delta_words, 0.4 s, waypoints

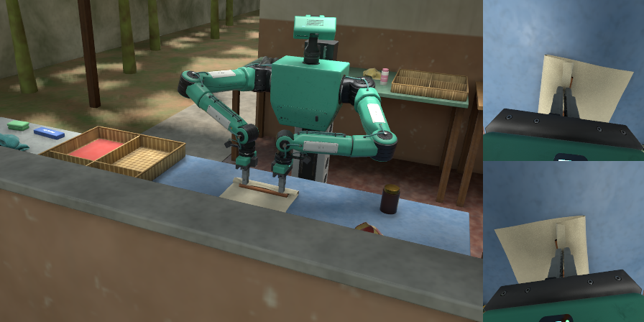R 38 872 1721, 0 100 0, 40 0 92, 4. L 183 872 1658, 0 100 0, -40 0 -92, 4. Base. Camera 903, 1 41 91, 100 -2 0

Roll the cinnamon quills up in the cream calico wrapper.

R left 1 down 1 near 2 tipaway 0 open 3 L left 1 down 1 near 2 tipaway 0 open 3 B500500500
